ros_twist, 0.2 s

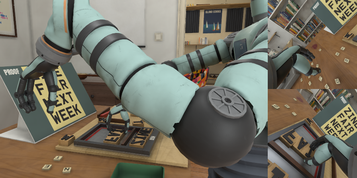R 513 71 41, 0 0 -100, 100 1 0, 39, tips 12 14 104, 18 65 105, 3 66 105. L 569 376 201, 0 0 -100, -100 0 0, 34, tips 12 -16 105, 18 -63 105, 3 -63 105. Base. Camera 261 720 313, 28 -94 -17, -96 -29 0

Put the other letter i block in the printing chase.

right_twist: {linear: {x: 0.000, y: 0.000, z: 0.000}, angular: {x: 0.00, y: 0.00, z: 0.00}}
right_gripper: {position: 0.033}
right_thumb: {thumb_x: -0.014, thumb_y: -0.069, thumb_z: 0.010}
right_index: {index_x: -0.002, index_y: 0.041, index_z: 0.007}
right_middle: {middle_x: -0.001, middle_y: 0.022, middle_z: 0.004}
left_twist: {linear: {x: 0.000, y: 0.000, z: 0.000}, angular: {x: 0.00, y: 0.00, z: 0.00}}
left_gripper: {position: 0.035}
left_thumb: {thumb_x: 0.000, thumb_y: 0.000, thumb_z: 0.000}
left_index: {index_x: 0.000, index_y: 0.000, index_z: 0.000}
left_middle: {middle_x: 0.000, middle_y: 0.000, middle_z: 0.000}
cmd_vel: {linear: {x: 0.000, y: 0.000}, angular: {z: 0.00}}
